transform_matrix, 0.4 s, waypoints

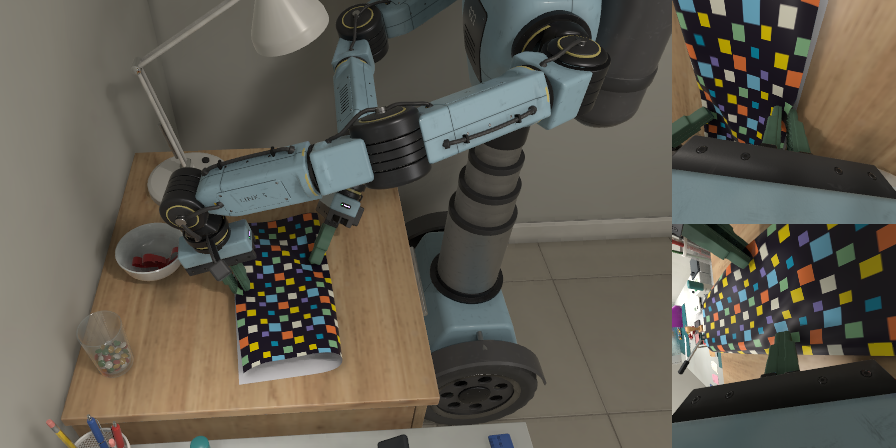R 411 303 18, 41 58 -70, 14 -80 -58, 0. L 543 367 31, -24 -2 -97, 97 7 -24, 9. Camera 422 1000 813, -5 -70 -71, -100 6 0
right matrix: 0.899 0.144 0.413 0.411 -0.137 -0.804 0.578 0.303 0.415 -0.577 -0.704 0.018; gripper: 0.000
left matrix: -0.073 0.968 -0.241 0.543 0.997 0.071 -0.018 0.367 0.000 -0.242 -0.970 0.031; gripper: 0.009

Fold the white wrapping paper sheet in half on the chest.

right matrix: 0.905 0.140 0.401 0.411 -0.128 -0.810 0.572 0.302 0.405 -0.569 -0.715 0.014
left matrix: -0.055 0.970 -0.237 0.543 0.998 0.053 -0.014 0.366 -0.001 -0.238 -0.971 0.038; gripper: 0.028
